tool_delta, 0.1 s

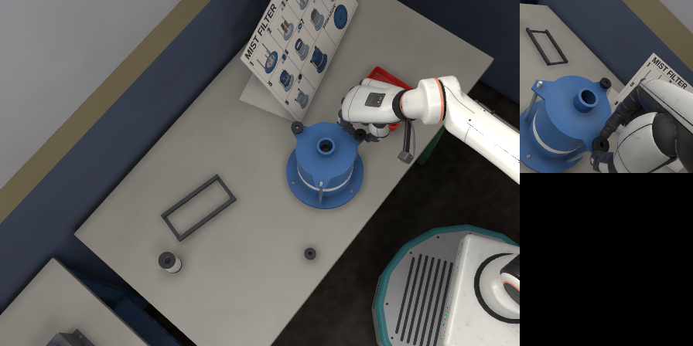R 126 1252 510, 1 100 2, -90 0 44, 11, tips 22 43 177, 22 88 178, 9 64 88, -14 61 79, -31 59 72. Camera 2308, -9 95 31, 100 9 0

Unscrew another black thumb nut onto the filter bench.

R501500500500501481489t499511497i501489497m500500500r499500500l501500500
